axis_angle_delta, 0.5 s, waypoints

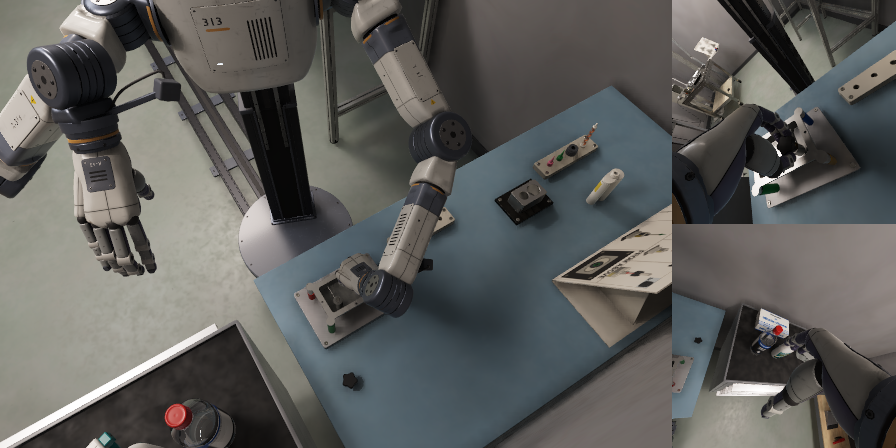R 544 -154 551, 0 0 -100, 100 0 0, 96, tips 15 -12 123, 21 106 124, 4 106 125, -13 107 122, -28 104 102. L 506 165 107, 0 0 -100, 93 38 0, 24, tips 15 -28 124, 24 -67 125, 5 -67 124, -10 -43 56, -22 -42 51. Base. Camera 907 81 1156, -47 4 -88, 15 99 -4

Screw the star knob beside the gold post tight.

right position: 0.0 0.0 0.0
left position: 0.0 0.0 0.1; rotation: 0.03 0.01 1.00 7.2; gripper: 3.7; thumb: 0.0 1.0 0.0; index: 0.0 -1.0 0.0; middle: 0.0 -1.0 0.0; ring: 0.0 0.0 0.1; little: 0.1 0.1 0.0
base: 0.0 0.0 0.0
